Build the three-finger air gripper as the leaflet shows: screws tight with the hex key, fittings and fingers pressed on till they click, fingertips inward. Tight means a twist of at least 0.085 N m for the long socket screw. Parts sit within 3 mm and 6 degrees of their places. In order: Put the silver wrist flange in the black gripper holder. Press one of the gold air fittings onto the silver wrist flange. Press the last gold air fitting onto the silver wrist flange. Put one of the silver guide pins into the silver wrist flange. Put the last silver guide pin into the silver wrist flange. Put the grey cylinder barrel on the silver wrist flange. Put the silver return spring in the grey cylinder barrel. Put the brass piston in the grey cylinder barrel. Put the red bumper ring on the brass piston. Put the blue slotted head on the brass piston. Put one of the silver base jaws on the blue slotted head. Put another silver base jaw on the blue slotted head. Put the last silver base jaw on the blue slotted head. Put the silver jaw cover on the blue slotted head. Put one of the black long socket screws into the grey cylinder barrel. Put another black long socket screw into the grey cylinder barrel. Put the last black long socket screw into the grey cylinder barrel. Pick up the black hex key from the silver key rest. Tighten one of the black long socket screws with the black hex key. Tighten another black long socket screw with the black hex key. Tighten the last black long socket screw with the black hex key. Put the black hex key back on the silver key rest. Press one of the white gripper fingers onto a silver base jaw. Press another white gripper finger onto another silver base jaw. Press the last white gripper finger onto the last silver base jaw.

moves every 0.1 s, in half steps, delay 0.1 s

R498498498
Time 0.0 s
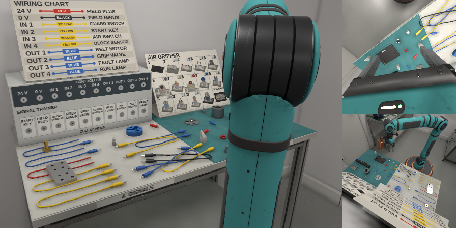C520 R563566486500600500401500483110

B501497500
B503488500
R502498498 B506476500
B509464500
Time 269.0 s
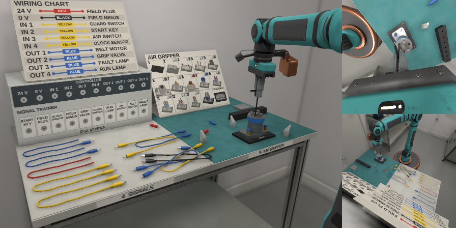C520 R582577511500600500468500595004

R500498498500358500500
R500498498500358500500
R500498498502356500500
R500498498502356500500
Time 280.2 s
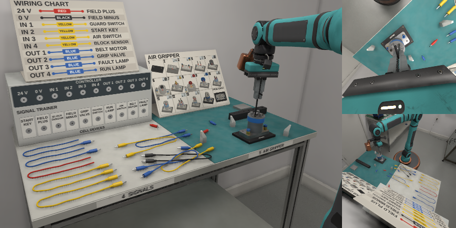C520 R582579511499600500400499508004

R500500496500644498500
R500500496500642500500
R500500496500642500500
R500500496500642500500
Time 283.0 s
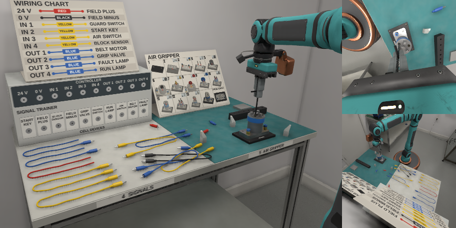C520 R582577511500600500443500582004

R500498498502356500500
R500498498500356500500
R500498498500356500500
R500498498500358500500
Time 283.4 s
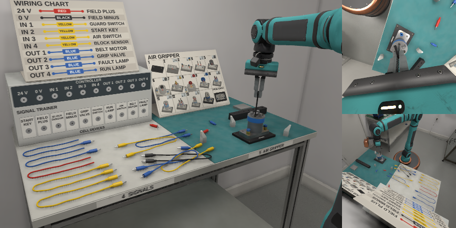C520 R582577511500600501401500515004

R500498498500358500500
R500498498500358502500
R500498498500356502500
R500498498500356500500
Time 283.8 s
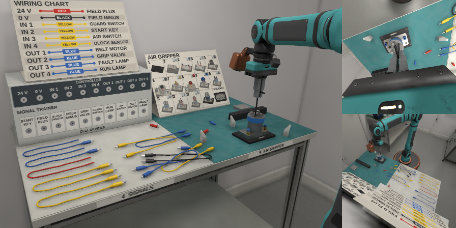C520 R582577511500600501415500448004

R500496498500356500500
R500496498500356500500
R500498498498358500500
R500498498498358500500
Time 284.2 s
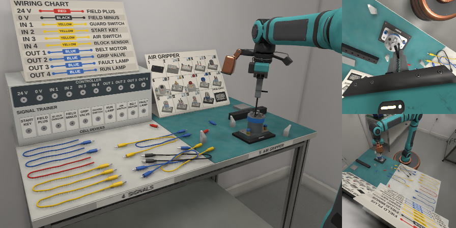C520 R582577511499600500489500401004

R500498498500358498500
R500498498500356500500
R500498498500372500500
R500498498498396500500
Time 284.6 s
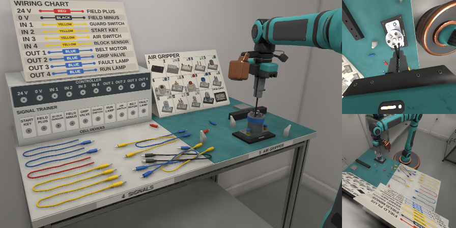C520 R582577511499600500563500422004

R500500498500430498500
R500502498
hold
R500504498500496500500
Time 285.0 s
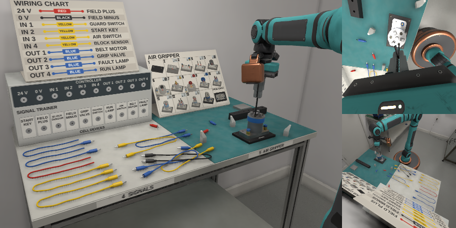C520 R582578511500600500583500444004

R500504498
R500506498
R500506498
hold
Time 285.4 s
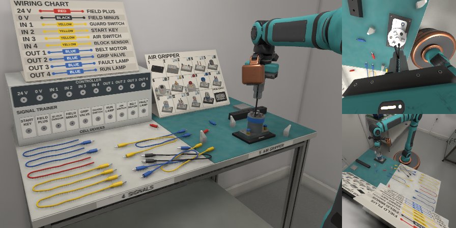C520 R582579511500600500583500445004

hold
R500500498498528500500
R500500498498558500500
R500500498500594500500
R500500498500620500500
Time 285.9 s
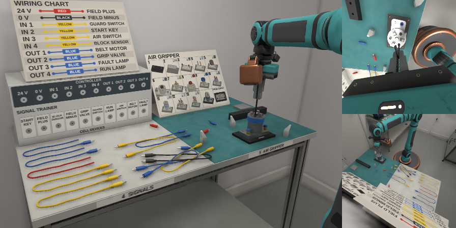C520 R582579511500600499576499435004

R500500496500636502500
R500500498500642502500
R500500498500642502500
R500500498500642500500
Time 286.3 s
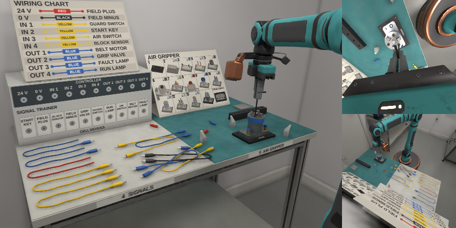C520 R582579511500600500506500400004

R500500498500644500500
R500500498500644500500
R500500498502644500500
R500500498502644500500
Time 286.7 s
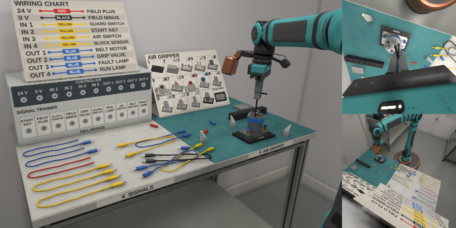C520 R582579511499600500433499426004

R500500498500644500500
R500500498500644500500
R500500498500642500500
R500500496500642498500
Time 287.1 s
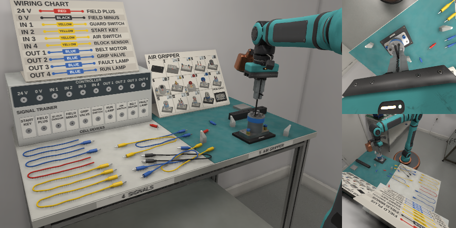C520 R582579511499600500400499498004

R500500496500642498500
R500500496500644500500
R502500496500644500500
R502500496500644500500
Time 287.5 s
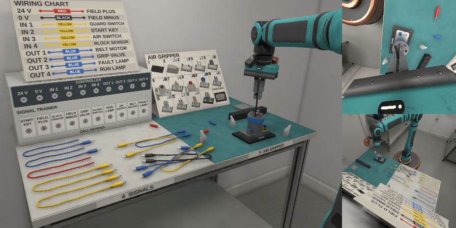C520 R582579511500600501429499570004

R500500498498644500500
R500500498498644500500
R500500498498644500500
R500500498498642500500
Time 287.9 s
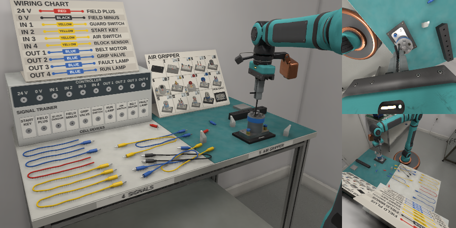C520 R582579511500600501502499600004

R500500498498642500500
R500500498498642500500
R500500496498630500500
R500500496500610500500
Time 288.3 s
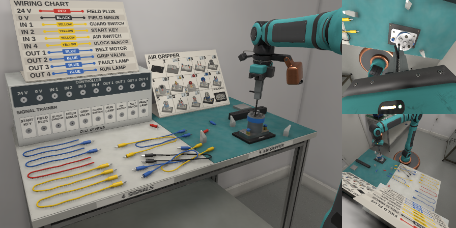C520 R582579511500600500566500575004

R500498496500564500500
R500496498498516500500
R500492498498488500500
R500488498498484500500
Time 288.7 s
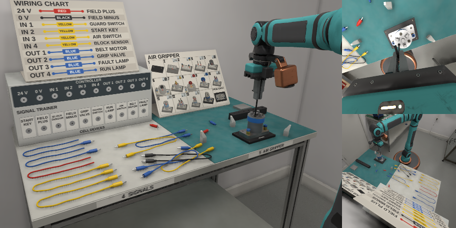C520 R582579511500600500592500540004

R502486496500476500500
R502490496500460500500
R502494498500428500500
R500496500500396500500
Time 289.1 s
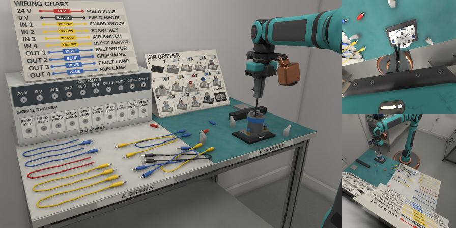C520 R582577511500600500586500551004

R500496500500372500500
R500498498502362500500
R500498498502358500500
R500498498502358500500
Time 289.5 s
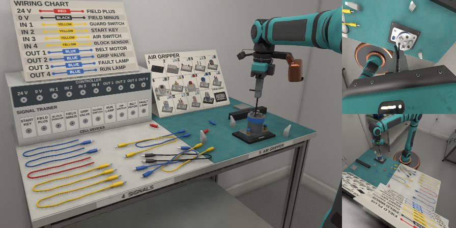C520 R582577511500600500529500596004

R500498498502358498500
R500498498502358500500
R500498498500356500500
R500496498500356500500
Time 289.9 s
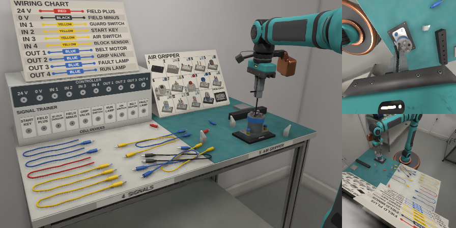C520 R582577511501600500452500588004

R500498500500356500500
R500498498502356500500
R500498498502358500500
R500498498500358500500
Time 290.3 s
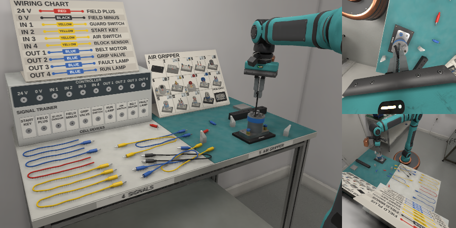C520 R582577511501600500406500535004

R500498498500358500500
R500498498498356500500
R500498498500356502500
R500498498500356502500
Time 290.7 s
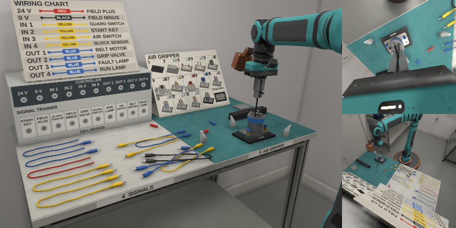C520 R582577511500600501415501448004

R500498498500356502500
R500498498500356500500
R500498498500358500500
R500498498500358498500
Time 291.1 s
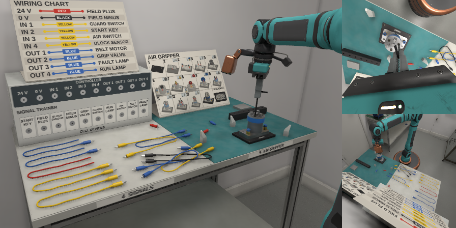C520 R582577511499600501479500402004

R500498498498358498500
R502498498498356498500
R500498498498372500500
R500496498500396500500
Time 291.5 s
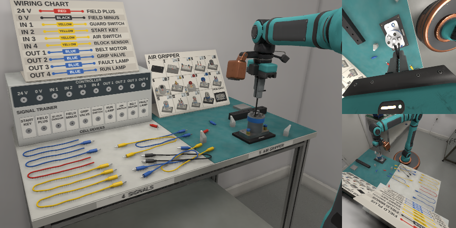C520 R582577511500600500555500417004

R500498498500432500500
R500500498500462500500
R500504498
R500504498
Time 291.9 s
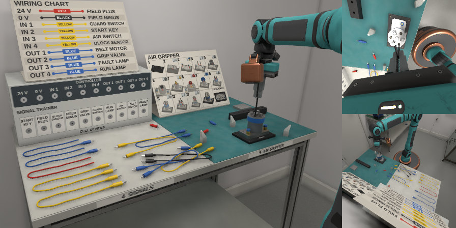C520 R582577511500600500582500443004

R502506498
R502506498
hold
R500502496
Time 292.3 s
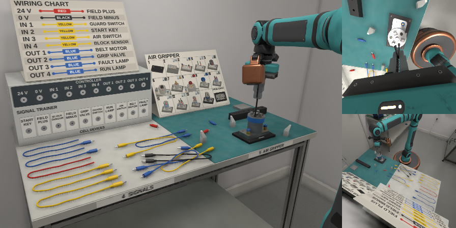C520 R582579511499600500583500445004

hold
hold
R500500498498520500500
R500500498498546500500
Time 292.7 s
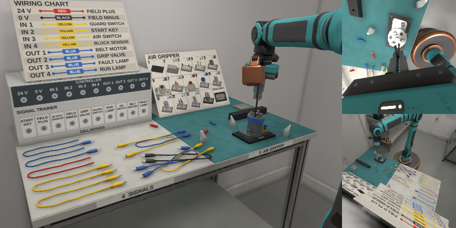C520 R582579511500600500583500444004

R500500498498584500500
R500500498500612500500
R500500498500632500500
R500500498500640500500
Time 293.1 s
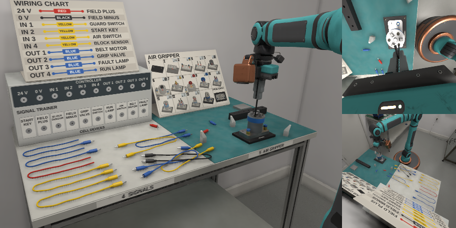C520 R582579511500600500550500413004

R500500498500644500500
R500500498500644500500
R500500498500644500500
R500500498502644500500
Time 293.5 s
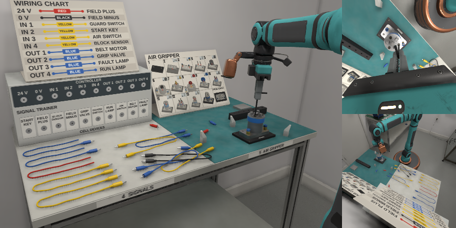C520 R582579511500600500473500404004

R502500498502644500500
R502500496502644500500
R500500498500644500500
R500500498500644500500
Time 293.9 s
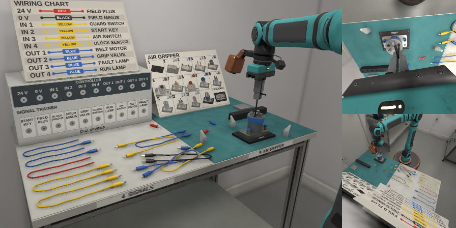C520 R582579511499600501417500445004

R500500498500644500500
R500500498500644500500
R500500496500644500500
R500500496500644500500
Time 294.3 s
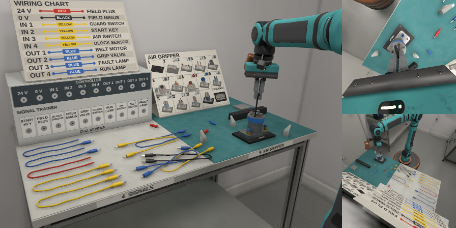C520 R582579511500600501405499532004

R500500496500644500500
R500500498498644500500
R500500498498644500500
R500500498498644500500
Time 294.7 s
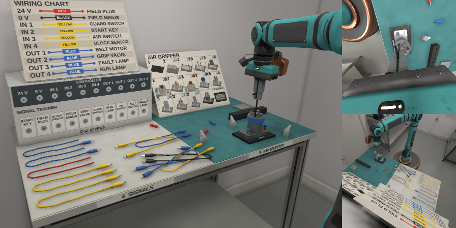C520 R582579511500600501448499586004

R500500496498644500500
R500500496500644500500
R500500498498642500500
R500500498498642500500
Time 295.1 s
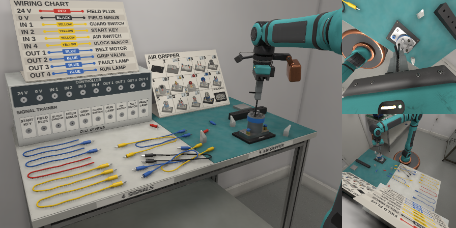C520 R582579511500600501536499593004

R500500498498624500500
R500500498498600500500
R500500496500566500500
hold
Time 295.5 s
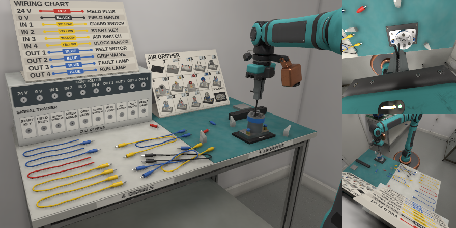C520 R582579511501600500585499552004

hold
hold
hold
R500500498498502500500
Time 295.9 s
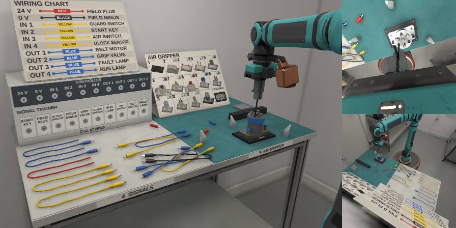C520 R582579511501600500590499543004

R500500498498496500500
R500500498498480500500
R500494498498468500500
R500480498
R501466510
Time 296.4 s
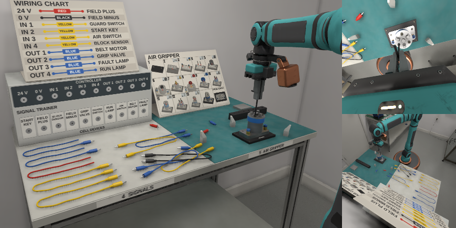C520 R582579511501600499585500552004

R508458538
R514466575500504500500
R520486609500512500500
R525504631500518500500
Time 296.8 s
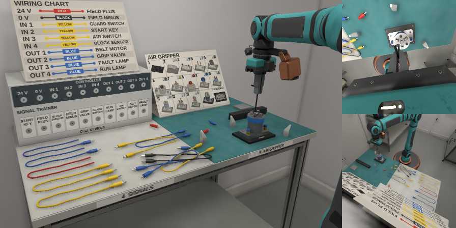C520 R583573518501600499584500555004

R527518646502520500500
R530526652502522500500
R530528652502522500500
R530532648502522500500
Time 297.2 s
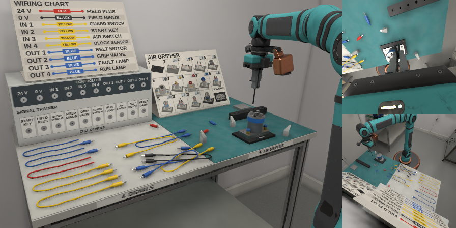C520 R587576539501600499589500546004

R527538640502520500500
R524550623502518500500
R517562597
R514564569
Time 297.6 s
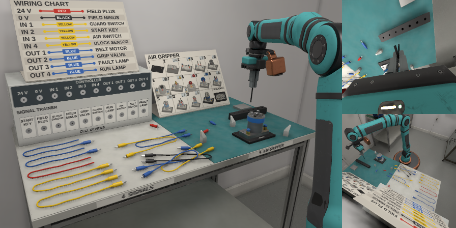C520 R591583564500600499594500535004

R508556536
R505540516
hold
hold
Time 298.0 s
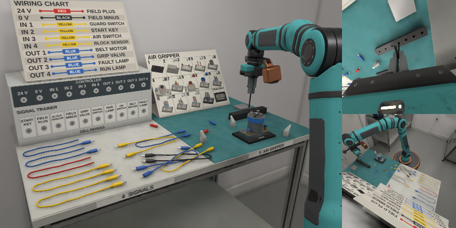C520 R593592571500600499594500533004

hold
R498498498
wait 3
R500502498498502500500
R500506498
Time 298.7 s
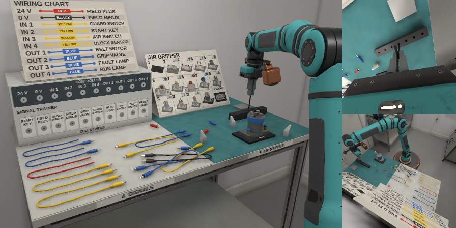C520 R593593571500600499594500533004

R500510498498502498500
R500510498
R498508498
R498508498
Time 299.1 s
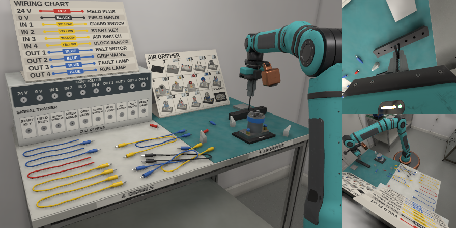C520 R593595571501600498595500532004

hold
hold
hold
hold
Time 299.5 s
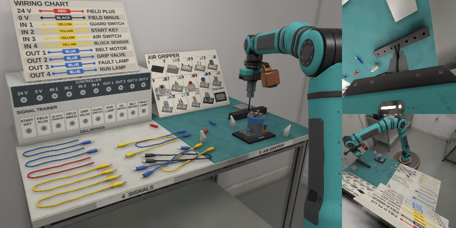C520 R593596571501600498595499532004

R500508498
R500520498
R500528498
R500526498502500500524
R500516498
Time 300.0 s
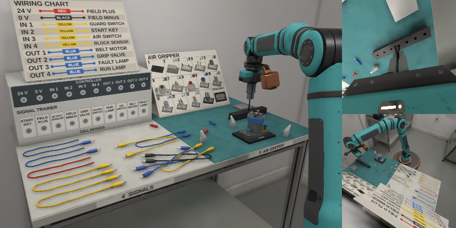C520 R593599571501600498595499532004

hold
hold
R500500498
hold
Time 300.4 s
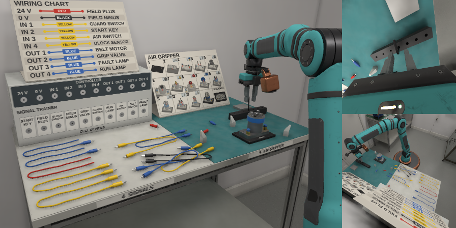C520 R593601571501600499595499532028

hold
hold
R500480498
R498460498
R492440496502488502500
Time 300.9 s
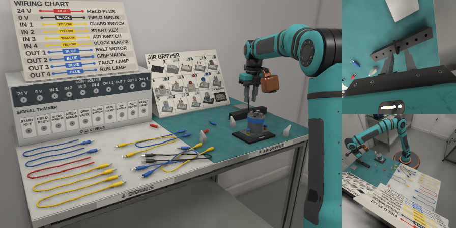C520 R593600571501600499595499532028

R486432493504472502500
R484444495508438504500
R484466495512406507500
R484484497513380511500
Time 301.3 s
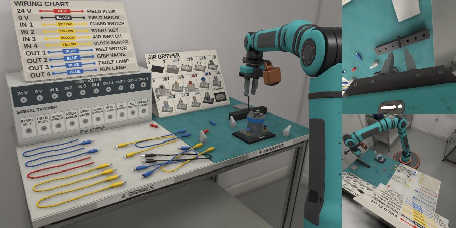C520 R591592570500600501589500545028

R484494495511370515500
R484496495509366516500
R482498493507366518500
R482498491505366520500
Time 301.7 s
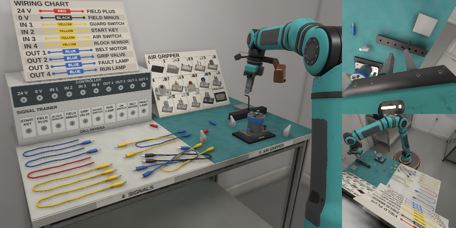C520 R588590570489599503532500595028

R483498489501366520500
R485498487497366520500
R485498485493366518500
R487500483489366517500
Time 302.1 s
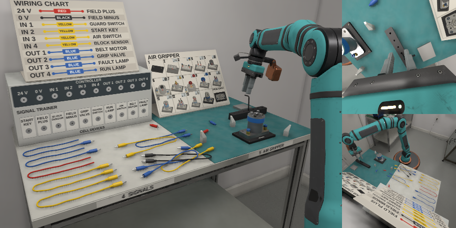C520 R586590568480598491458500591028

R487500483485366513500
R491500484483366511500
R493500484482368507500
R497502486480368505500
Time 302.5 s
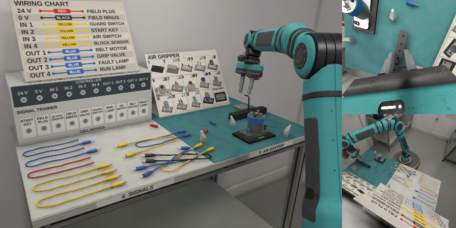C520 R584590566488595470407500538028

R499502488478366501500
R500502492478366497500
R504502496480366493500
R506500498483366489500
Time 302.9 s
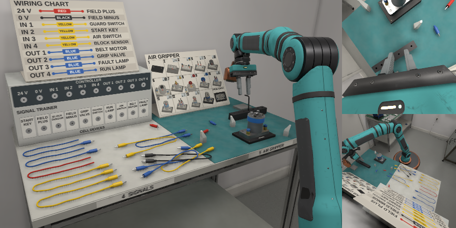C520 R584591565515591460407500464028

R506502502485366485500
R506502506489366483500
R503502510491366482500
R501502514495366480500
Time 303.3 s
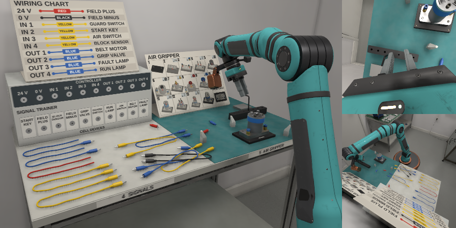C520 R585592565547586477456500410028

R499506516499370480500
R495530514501394484500
R495556510503424490500
R508578508502458494500
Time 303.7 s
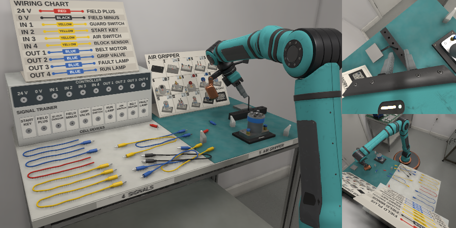C520 R585594567559580510516500401028

R523582511
R532564510
R534544510
R530524508
